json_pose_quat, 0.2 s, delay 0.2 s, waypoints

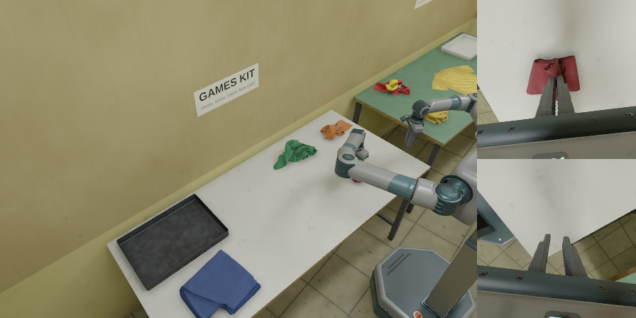R 505 -258 151, 0 0 -100, 77 -63 0, 26. L 607 64 60, -13 -7 -99, 99 -2 -13, 5. Base. Camera -200 1450 1625, 60 -40 -70, -60 -80 -6
{"right": {"position": [0.505, -0.258, 0.151], "rotation": [0.001, -0.904, -0.427, -0.002], "gripper": 0.026}, "left": {"position": [0.607, 0.064, 0.060], "rotation": [0.019, -0.712, -0.698, 0.070], "gripper": 0.005}, "base": [0.000, 0.000, 0.000]}

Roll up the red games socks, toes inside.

{"right": {"rotation": [-0.001, -0.901, -0.433, -0.003]}, "left": {"position": [0.617, 0.057, 0.037], "rotation": [0.033, -0.681, -0.731, 0.011]}, "base": [0.000, 0.001, -0.001]}
